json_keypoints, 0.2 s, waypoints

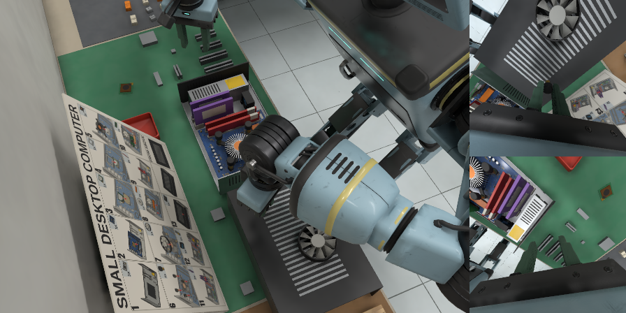R 401 -278 956, -1 0 -100, 70 -71 -1, 43. L 474 143 927, 0 0 -100, 92 40 0, 17. Base. Camera 668 400 1641, -24 -45 -86, -87 50 -2
{"right": {"points": [401.9, -278.2, 1076.1, 379.2, -255.6, 956.3, 423.4, -300.2, 956.0]}, "left": {"points": [473.3, 142.9, 1047.0, 490.4, 150.3, 927.1, 456.8, 135.6, 927.0]}, "base": [0.0, 0.0, 0.000]}

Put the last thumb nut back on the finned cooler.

{"right": {"points": [401.8, -278.5, 1075.9, 379.1, -255.8, 956.1, 423.3, -300.4, 955.8]}, "left": {"points": [454.5, 111.4, 1047.0, 465.0, 123.3, 926.9, 442.7, 99.2, 927.1]}}
